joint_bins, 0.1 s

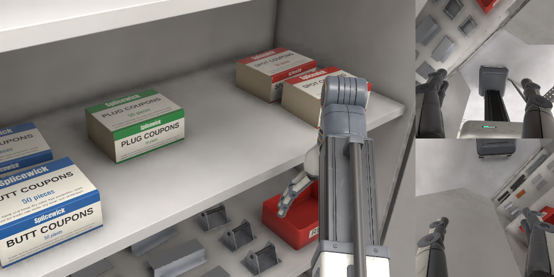R joints 0 110 252 0 -110 -90, 683 -170 1133, 0 0 -100, 0 100 0, 126, tips 0 -75 146, 12 74 147, -12 74 147. L joints 0 116 149 0 -116 90, 563 170 1157, 1 0 -100, 0 -100 0, 126, tips 0 75 145, 12 -74 147, -12 -74 147. Torso joints 641. Camera -189 311 1762, 85 9 -52, 12 -99 3

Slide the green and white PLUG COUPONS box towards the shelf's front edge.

128 128 128 128 128 128 255 128 128 128 128 128 128 128 128 128 128 128 128 128 128 128 255 128 128 128 128 128 128 128 128 128 136
